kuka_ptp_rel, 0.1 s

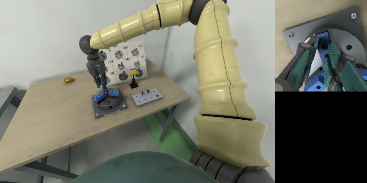R joints 128 24 60 108 -60 -70 -80, 663 7 123, 0 0 -100, -51 -86 0, 21. Torso joints 530. Base. Head -21 44. Camera 127 -30 523, 67 -26 -69, -36 -93 0

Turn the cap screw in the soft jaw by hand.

PTP_REL {A1 -1.10, A2 0.87, A3 1.39, A4 0.09, A5 -0.97, A6 -1.24, A7 -11.02}
SET_torso({t1 -1.3})
